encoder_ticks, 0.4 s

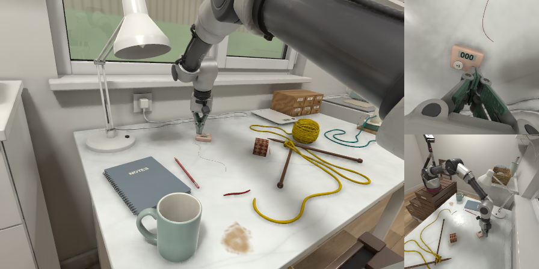R joints 12 63 62 -9 42 32, 1015 -339 41, 21 -15 -97, 61 80 0, 0. Camera 310 141 367, 76 -53 -39, -54 -84 9
2185,2766,2754,1941,2520,2407,0

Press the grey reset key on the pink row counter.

2186,2739,2779,1935,2522,2411,40
